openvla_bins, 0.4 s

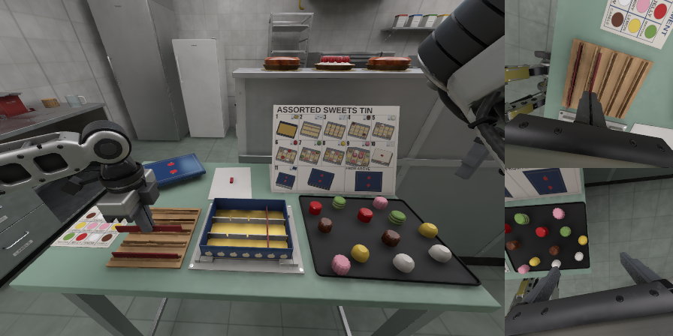R 488 5 364, 0 84 54, 99 -6 9, 110. L -241 132 409, 0 84 54, -1 -54 84, 2. Base. Camera 1270, 0 -84 -54

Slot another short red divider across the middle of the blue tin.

128 128 128 128 128 128 255 176 113 128 127 56 83 0 128 128 128
